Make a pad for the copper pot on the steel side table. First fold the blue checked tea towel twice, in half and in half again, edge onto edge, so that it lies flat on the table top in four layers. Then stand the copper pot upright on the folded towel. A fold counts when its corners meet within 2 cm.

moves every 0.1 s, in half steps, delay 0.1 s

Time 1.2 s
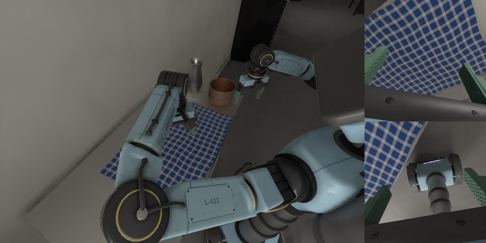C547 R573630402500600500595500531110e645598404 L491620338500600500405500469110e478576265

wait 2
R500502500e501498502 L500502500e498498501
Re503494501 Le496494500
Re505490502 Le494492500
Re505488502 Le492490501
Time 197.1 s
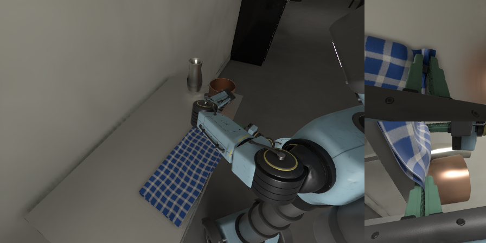C547 R574686418433499574496400495003e680661361 L533686434461588526555500584009e517613360

R500476500517500489500 L499484498
R498474501520500486500 L497482499504500499500
R496472501522500485500 L496480501
R494470502524500485500 L496480501504500499500
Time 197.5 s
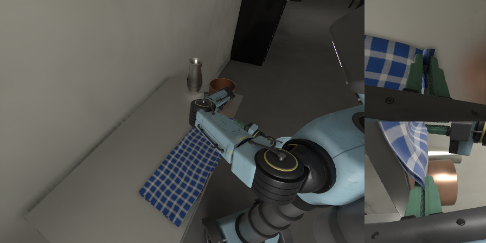C547 R574681418432495573487403481003e681661362 L532683434462588528555497584009e514611359

R495468504524498485500 L496478501504500499500
R495466504526498484500 L497478503506498498500
R493464505527498481500 L495478504506498498500
R491462505527498481500e504486522 L492480503506498500500
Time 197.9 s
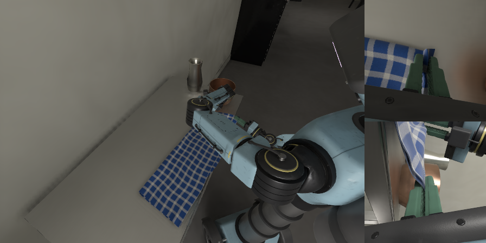C547 R573674419431490571476410463003e681659365 L532678434463588531554493584009e511608358

R489462506526498484500 L491476503506496500500
R489464506524498485500 L493474505506496500500
R491460505524496485500 L493472505506498500500
R493460505524496485500 L492472503506498500500
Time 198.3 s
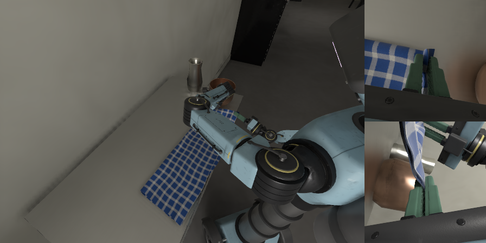C547 R571666420428485568466423447003e682656369 L530673435462586534552489585009e508606357

R493460505523498487500 L493470505506496500500
R492458507519498489500 L496470506506496500500
R493456509519498489500 L494468507506498500500
R495456508519496489500 L492466507506498500500
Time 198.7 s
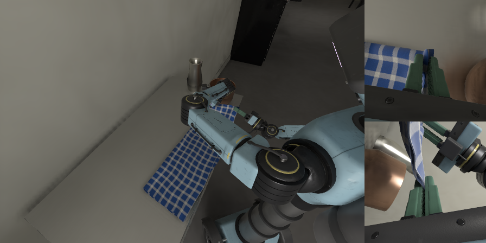C547 R569657421425482564460436434003e683653373 L529666436462585537550485585009e506603356

R492454507517496489500 L493466509506496500500
R490452508517498489500 L493464509506496500500
R490450508518498491500 L493460509509496501500
R492448507516498492500e502472529 L493460509e494476500
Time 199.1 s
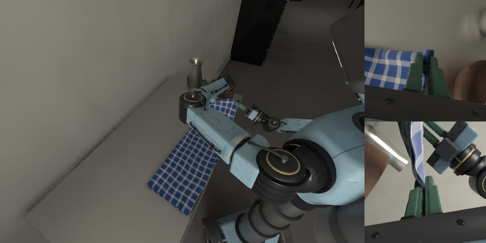C547 R567647423422480559456449426003e683649377 L527658438461583541548480585009e505600356

R493446509516498492500 L495458510506498500500
R495446508516498492500 L496456512507496502500
R495448508514498493500 L495456508507496502500
R495448508512498493500 L495454508506498500500
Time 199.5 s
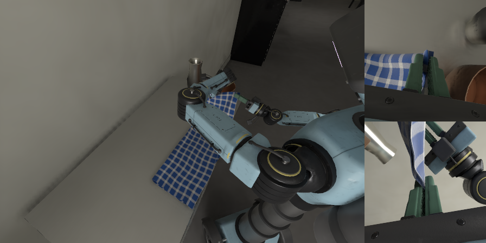C547 R566635425420478556455461420003e684643383 L526649440459580544546476585005e504595356

R496450508511498494500 L494454507506498500500
R496452508511498494500 L496454508507498502500
R496452508511498494500 L496452508507496502490
R496450506511498496500 L495452508507496502500
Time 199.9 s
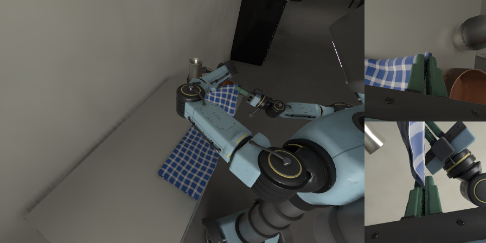C547 R565624427418477553454470416003e684636389 L525639442459578548545472585004e503591356

R496450501509500497500 L497450510507498502500
R498450501509500495500 L501450508507498502500
R499448503509500495500 L503450508506498500500
R500450504509500497500 L500450506506498500500e499472498
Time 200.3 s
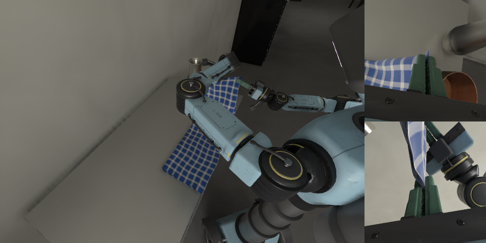C547 R564613427417477550454478414003e684628394 L525628444457575551544468584003e504586356

R499452503508498497500 L495450504507498502500
R498452501508498497500 L495450504507498502500
R499454503506500498500 L497456503507498502500
R498454507506500498500 L496454506507498502500
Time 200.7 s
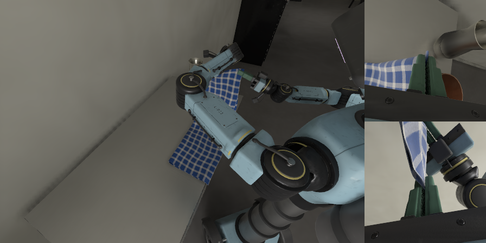C547 R564603428416476549454484413003e684620397 L524617444456572554543464583003e503581355

R500458504505500496500 L496458506506498500500
R500460500 L498464505504498500500
R499466498502500499500 L500470504503498501500
R499474498 L500476504503498501500
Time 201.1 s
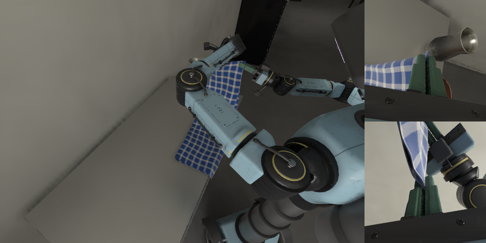C547 R563594429415477548454487412003e684613400 L524608445455570556542461582003e504578355

R500482500503500501500 L500484504
R502488499 L499490503503500501500
hold
hold
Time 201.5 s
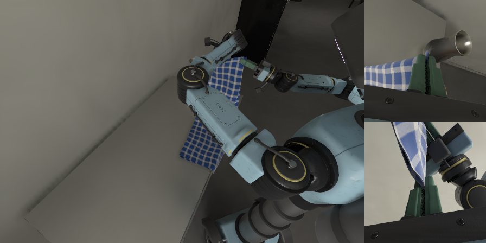C547 R563591429415476548454487412003e684611400 L524605446455569557542460582003e505577355

hold
hold
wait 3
R497498499 L497498499
R495494498 L495494498
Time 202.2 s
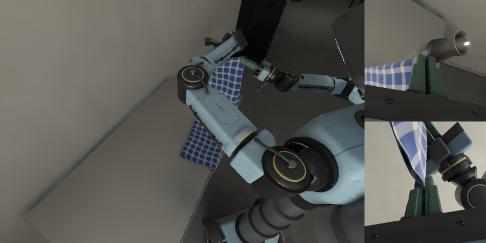C547 R563591428415476548454487412003e684611401 L524605446455569557542460582003e504577355

R493488492502500499500 L492486495
R489482487 L490480491498500501500
R486478484 L487474488
R483474483 L484472485498500501500
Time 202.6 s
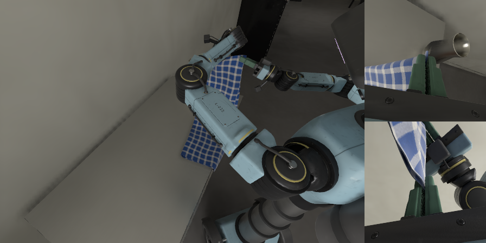C547 R561587426415476548454488412003e681608402 L522600444455569556542461582003e503575354

R478470480502500499500 L481468484
R477466479 L480464482498500501500
R474466476502498499500 L480462480
R472468476 L479464478497500499500
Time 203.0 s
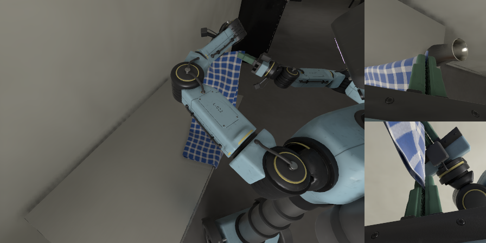C547 R556580422415476547454489412003e676603404 L518593440454570556542462582003e500571351

R470468477502500499500 L476464477497500499500
R471466479 L473464478
R471466479 L473464478498500501500
R472464476502500499500 L472466476
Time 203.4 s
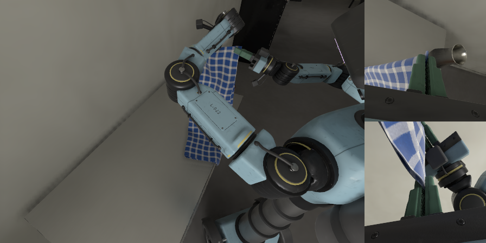C547 R549573417415476547454490412003e668597406 L512585435455571554542463583003e496568346

R474466476 L472466476498500501500
R476468477 L470468477498500501500
R475468477 L471468479
R473466478502500499500 L473466478497500499500
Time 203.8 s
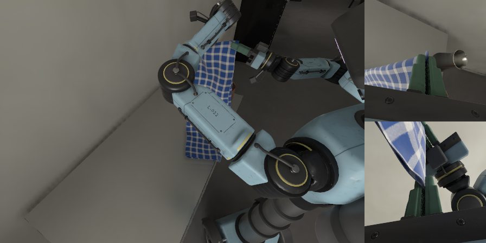C547 R543566412415476547454491412003e661591406 L506578430455571554543465583003e493565342

R472468476 L474466476496500501500
R474470476 L474468476
R473470474 L474466476
R473468474502500499500 L472466476498500501500
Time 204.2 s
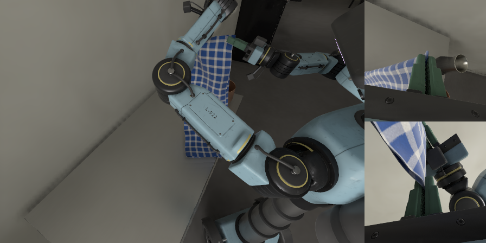C547 R537559407415476546454492412003e654586406 L500571425454572552543466584003e490563338

R475470473 L474468476e492480479
R476472475 L476470477498500501500
R478474476 L480472480
R481478477 L483478483498500501500
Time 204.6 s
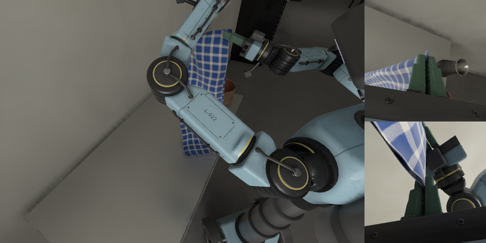C547 R532553401415476546454492412003e647580404 L495564420454572552543468584003e489559334

R485480482502500499500 L484482485
R487482488 L487484488
R491486493 L490488491
R494492496 L495494493
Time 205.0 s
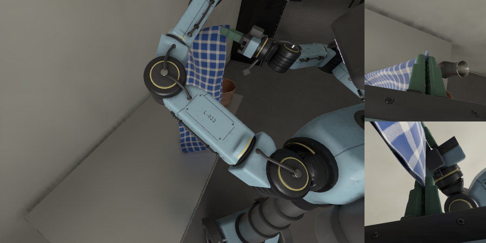C547 R529549398415476546454493411003e643577403 L492561417454572551544468584003e488558332

R497496499 L497498497
hold
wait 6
R501500502 L500500500500498500500
R500502504500498500500
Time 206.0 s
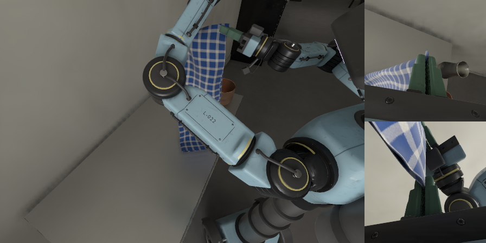C547 R529549398415476546454493411003e642576403 L492560417454572551543468584003e488558331

R500504511 L499504503499496498500
R502506516500498500500 L498506505501494497500
R501508521500496500500 L496508508500492496500
R500508523 L495508510500492496500
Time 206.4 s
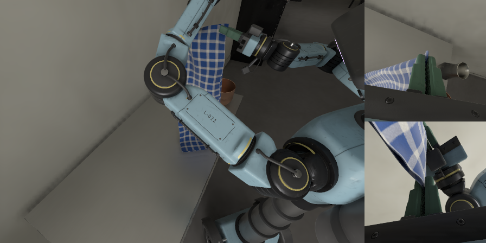C547 R529550400414476545455493411003e644578404 L491561417453573550540468586003e488558333

R500510528500496500500 L495510510500490496500
R501512532500496500500 L495512510502488495500
R502514533498496501500 L496514512502488495500
R500514536498494501500 L497514514502488495500
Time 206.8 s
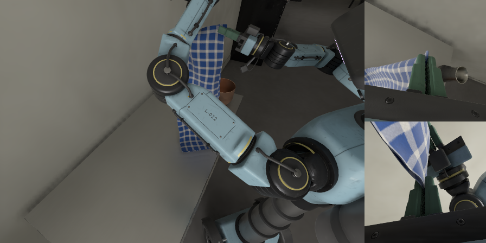C547 R529552407413476543458493410003e647581405 L490564420452575546532466588003e490559335

R500514536500494500500 L495516515504488492500
R503514537500496500500 L495516515504488492500
R502516535500496500500 L497516514504488494500
R504516535500494500500 L497516514504488494500
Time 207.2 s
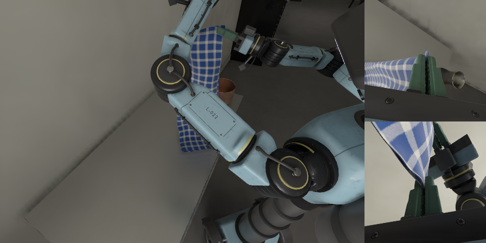C547 R529555415411476539461492408003e650585405 L489567423452576544522462590003e491560338

R502518533498494501500 L497518516504488494500
R500518534498496501500 L498520518504488494500
R499520537500496500500 L498520518506490493500
R499522539500496500500 L495518517507490491500
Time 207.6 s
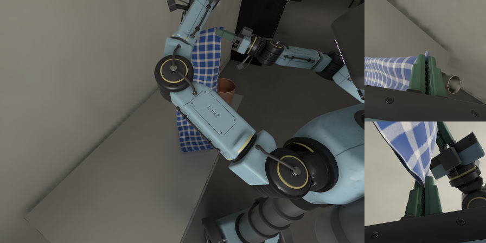C547 R529559422410476536465491407003e652589406 L489571426451577542512459590003e493562341

R499522539500494500500 L497518516505490492500
R499522539498494501500 L500522517506490493500
R501522538498496501500 L501524519509490495500
R502524535498496501500 L501524519509490495500
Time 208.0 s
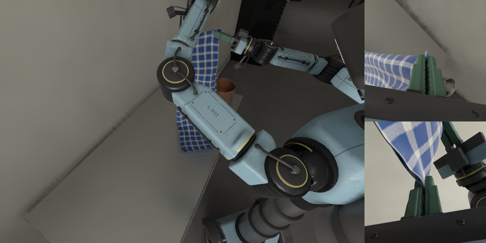C547 R529564431409476533468490406003e652594406 L488576430453577542503454589003e494565343

R502526533500496500500 L502524518506490493500
R504528533500496500500 L502524518506492493500
R503528531 L502526518509494495500
R501526532501498502500 L504526518509494497500
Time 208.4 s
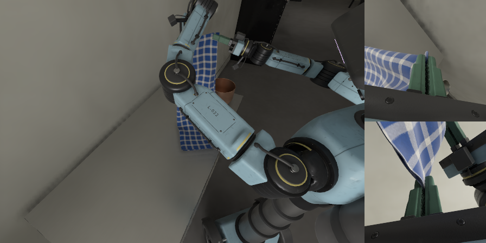C547 R530570438408477531471490405003e652599405 L489581434453577543495449586003e494568345

R497526533500498500500 L502524518508494497500
R497526533498498501500 L502528518505494496500
R495526534500498500500 L501528521506494498500e505508507
R493528534500498500500 L501528521508494497500
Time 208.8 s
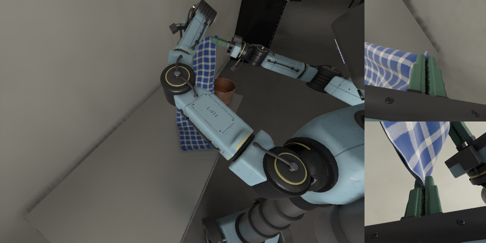C547 R529576445407476529473489404003e648605404 L489587438453576545490445583003e495571346

R495528532 L499526522508496497500
R498532530 L499528520506496498500
R500532528 L497528520506496498500
R501534525500498500500 L497534520506498500500
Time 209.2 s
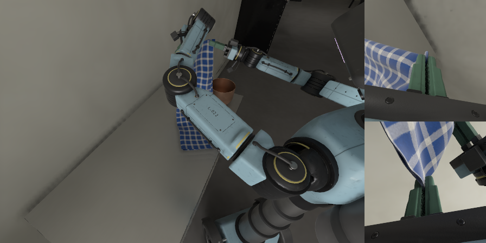C547 R529582452407476529473489404003e644610401 L489593443453575547486441580003e496574348

R499532520 L498536518506498500500
R497534516 L500538517504500499500
R500534511 L499536515504502499500
R501538508502500499500 L498536511504502499500
